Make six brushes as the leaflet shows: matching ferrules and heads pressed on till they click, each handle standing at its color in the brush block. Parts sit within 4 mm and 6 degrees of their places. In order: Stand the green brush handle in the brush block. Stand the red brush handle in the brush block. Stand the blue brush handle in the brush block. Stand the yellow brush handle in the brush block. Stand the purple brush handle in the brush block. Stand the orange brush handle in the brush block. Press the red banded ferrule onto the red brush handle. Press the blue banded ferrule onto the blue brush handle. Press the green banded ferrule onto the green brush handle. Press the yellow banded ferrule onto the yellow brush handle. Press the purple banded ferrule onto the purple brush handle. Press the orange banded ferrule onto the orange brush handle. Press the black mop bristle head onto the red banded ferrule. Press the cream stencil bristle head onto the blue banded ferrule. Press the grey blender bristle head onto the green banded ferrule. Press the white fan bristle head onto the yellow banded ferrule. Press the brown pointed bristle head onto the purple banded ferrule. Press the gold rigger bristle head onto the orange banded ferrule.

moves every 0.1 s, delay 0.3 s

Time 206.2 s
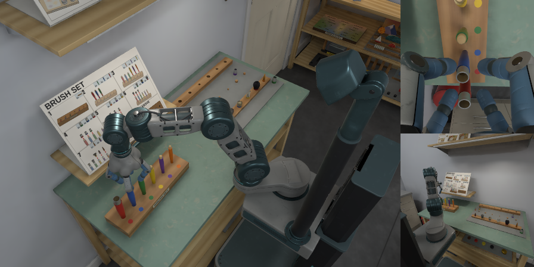C550 R443742408500600500515501401046t500467657i532500657m500533657r467500657e515673416

R539499521500509499500e537490505
R536501525500510499500
R533501528500511499500
R531502533500512499500
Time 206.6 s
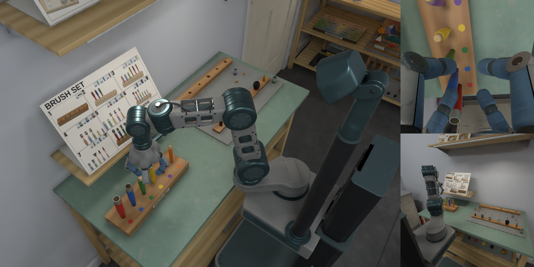C550 R459741416499600500503500400046t500467657i532500657m500533657r467500657e531667419

R531503535500512499500
R531503535500512499500
R531503535500512500500
R531504535500512500500
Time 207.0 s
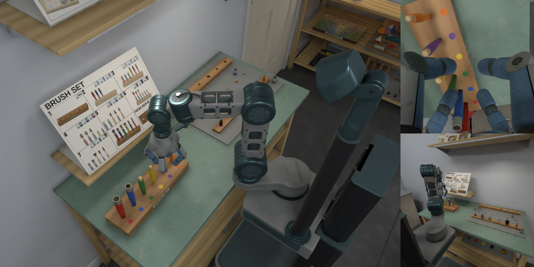C550 R473742429499600500486500401046t500467657i532500657m500533657r467500657e544666423

R530504534500512499500e519503499
R529504535500512499500
R528504535501512499500
R530504535501512499500
